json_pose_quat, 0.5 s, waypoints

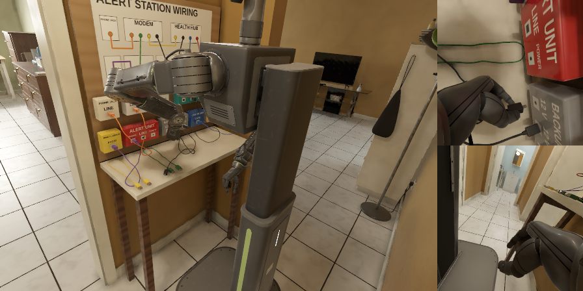R 153 -135 700, -32 22 -92, 28 95 13, 16, tips 13 19 104, 13 60 105, 6 37 62, -8 34 56, -18 33 50. L 515 -68 908, 64 -68 -37, 3 -46 89, 4, tips 13 -28 104, 13 -51 105, 6 -38 53, -9 -35 47, -18 -35 43. Base. Camera -368 602 1386, 58 -69 -44, -74 -67 7
{"right": {"position": [0.153, -0.135, 0.700], "rotation": [0.177, -0.129, -0.971, -0.091], "gripper": 0.016, "thumb": [0.013, 0.019, 0.104], "index": [0.013, 0.060, 0.105], "middle": [0.006, 0.037, 0.062], "ring": [-0.008, 0.034, 0.056], "little": [-0.018, 0.033, 0.050]}, "left": {"position": [0.515, -0.068, 0.908], "rotation": [0.486, 0.806, 0.189, 0.280], "gripper": 0.004, "thumb": [0.013, -0.028, 0.104], "index": [0.013, -0.051, 0.105], "middle": [0.006, -0.038, 0.053], "ring": [-0.009, -0.035, 0.047], "little": [-0.018, -0.035, 0.043]}, "base": [0.000, 0.000, 0.000]}

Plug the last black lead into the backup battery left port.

{"right": {"gripper": 0.017, "index": [0.013, 0.060, 0.106], "ring": [-0.008, 0.034, 0.055], "little": [-0.018, 0.033, 0.049]}, "left": {"position": [0.534, -0.068, 0.908], "rotation": [0.481, 0.809, 0.201, 0.273], "gripper": 0.000, "thumb": [0.015, -0.045, 0.098], "index": [0.016, -0.034, 0.099], "middle": [0.006, -0.038, 0.052], "ring": [-0.009, -0.036, 0.047]}}
